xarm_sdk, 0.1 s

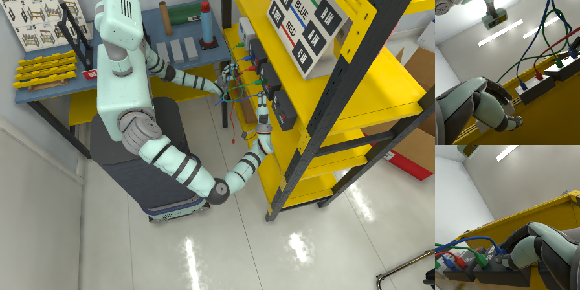R 519 -101 1065, 27 96 6, -3 -6 100, 9, tips 13 28 105, 17 49 105, 4 50 106. L 510 177 948, 83 -33 46, 48 -2 -88, 34, tips 13 -16 104, 18 -62 105, 4 -62 105. Base. Camera 229 -717 1829, 8 50 -86, 97 -23 -5
right.set_servo_cartesian([518.6, -100.9, 1065.4, 86.4, 0.5, 164.1])
right.set_gripper_position(96)
right.move_thumb(13.0, 27.9, 104.9)
right.move_index(17.4, 49.3, 105.0)
right.move_middle(3.8, 50.0, 105.8)
left.set_servo_cartesian([509.8, 177.3, 948.3, -62.4, 8.0, -107.6])
left.set_gripper_position(355)
left.move_thumb(13.0, -15.9, 104.4)
left.move_index(17.7, -62.1, 105.1)
left.move_middle(3.8, -62.3, 105.4)
base.move(0.0, 0.0, 0.0)

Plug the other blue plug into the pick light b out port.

right.set_servo_cartesian([520.2, -101.2, 1065.1, 86.4, 0.5, 164.0])
right.set_gripper_position(0)
right.move_thumb(16.0, 63.0, 85.9)
right.move_index(16.4, 27.4, 93.1)
right.move_middle(3.9, 36.0, 97.8)
left.set_servo_cartesian([510.4, 177.0, 948.0, -62.4, 8.0, -107.6])
left.move_thumb(12.3, -15.9, 104.1)
left.move_index(17.7, -62.2, 105.4)
left.move_middle(4.2, -62.1, 105.5)
base.move(-0.1, 0.0, 0.0)
